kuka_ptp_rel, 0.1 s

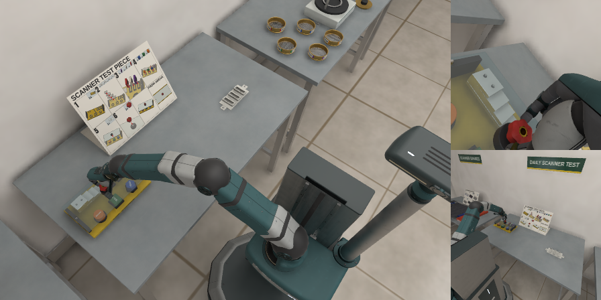R joints 74 44 80 19 0, 259 -661 98, 0 0 -100, 27 -96 0, 18, tips 14 24 125, 15 70 125, 6 43 70. Torso joints 572. Base. Camera 479 13 1301, -45 -29 -85, -61 79 5

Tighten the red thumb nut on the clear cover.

GRIP(16.6)
SET_thumb({thumb_x -6.0, thumb_y 2.1, thumb_z -0.3})
SET_index({index_x 6.4, index_y -2.7, index_z -0.2})
